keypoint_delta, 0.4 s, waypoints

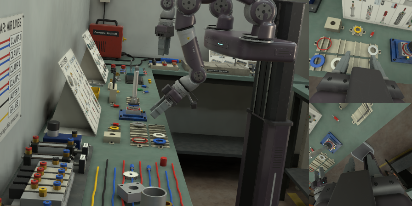R 66 271 2229, 0 100 0, 44 0 90, 40. L 40 459 1832, -68 73 -1, -2 -1 100, 61. Base. Camera 543, 2 22 97, 100 -9 0

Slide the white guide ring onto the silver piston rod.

R500500500500500499500500499 L520508441485500457523499463 B500500500
